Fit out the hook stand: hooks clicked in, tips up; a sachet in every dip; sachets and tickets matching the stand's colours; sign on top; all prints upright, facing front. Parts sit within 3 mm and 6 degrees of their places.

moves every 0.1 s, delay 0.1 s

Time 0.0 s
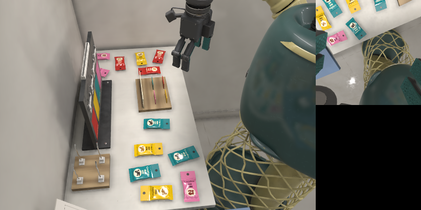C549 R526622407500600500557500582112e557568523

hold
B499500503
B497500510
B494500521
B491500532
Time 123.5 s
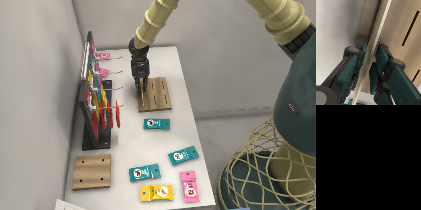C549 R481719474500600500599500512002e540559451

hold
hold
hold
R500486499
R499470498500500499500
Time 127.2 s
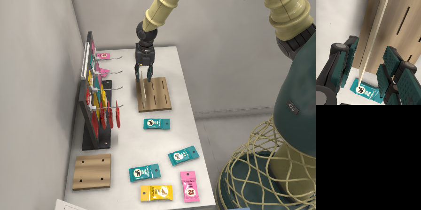C549 R485707475486599493598515512040e552546465

R502504500500500501500
hold
hold
hold
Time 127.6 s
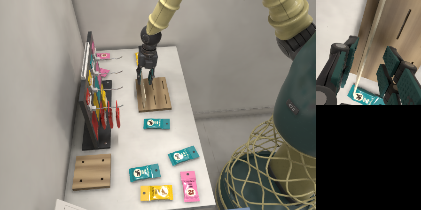C549 R485708475485599493598515512040e552546467

hold
R498511500
R497521500
R496524500
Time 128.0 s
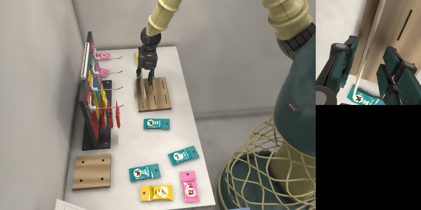C549 R484714476486599493598515512040e548550468

R497520499500500500488
R499511498
R500504499
hold
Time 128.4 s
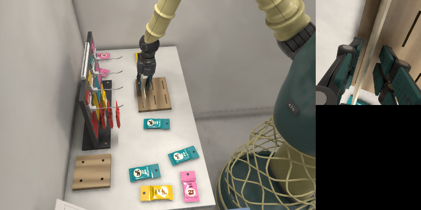C549 R484719475486599493598515512028e544554470

hold
R500499500500500500472
hold
R500500499
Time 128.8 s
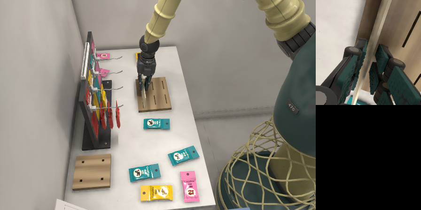C549 R484718475486599493598515512002e544554470

hold
hold
hold
R502486500
R502471500500500499500
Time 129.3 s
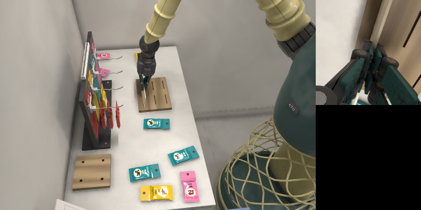C549 R484718475486599493598515512002e546552469

R496457495499501495500
R488451489498502491500
R481447486498503489500
R479446485498503488500
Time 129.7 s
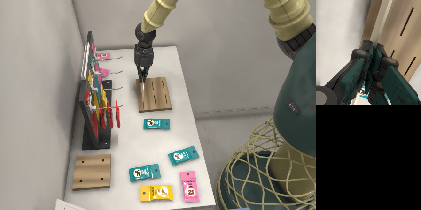C549 R481699472494599491599507510002e554545455

R479445485498503488500
R479444485498503489500
R477445484498502490500
R474447483499502491500
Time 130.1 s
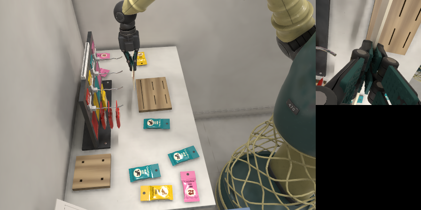C549 R471675466510599488599491506002e557544445

R471449482500501493500
R467452481
R463456480502499501500
R459461479505498506500
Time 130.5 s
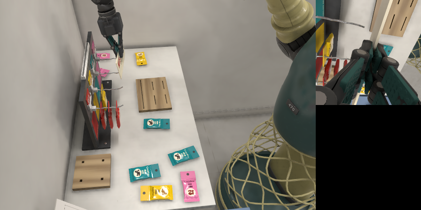C549 R458653458517598488598483505002e555546441

R456466478506497509500
R457471479506496511500
R466479484505496510500
R477486490503498507500
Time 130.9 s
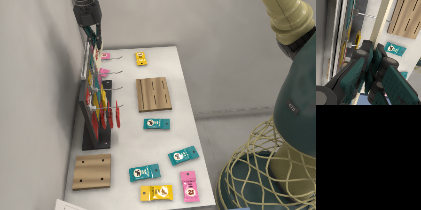C549 R439638449504600498599496510002e552550434

R488493495502499504500
hold
hold
hold
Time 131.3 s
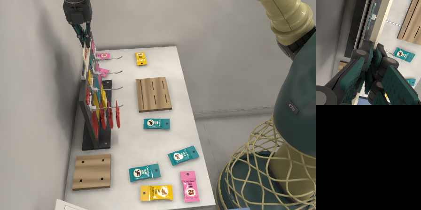C549 R436636448500600500599500510002e552551433

hold
R500500499
R495500498501500500500
R487500497504500501500
R485502497505500501500
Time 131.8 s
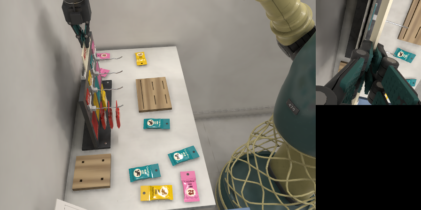C549 R432636447500600504599500510002e550553432

R492505498
R499506500
R501506500
R501505498
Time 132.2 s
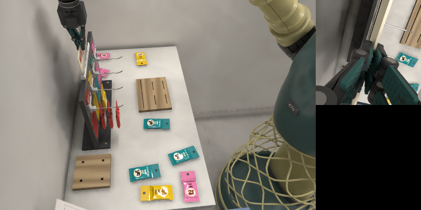C549 R431638447499600505599500510002e548556431

R500504495
R501502496498500500500
R501503498495500499500
R500505499494500499500
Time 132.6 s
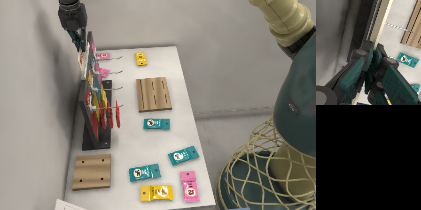C549 R431640447500600502600500510002e548556432

R499506499
R498507498499500499500
R497507497500500499500
R497505497499500499500
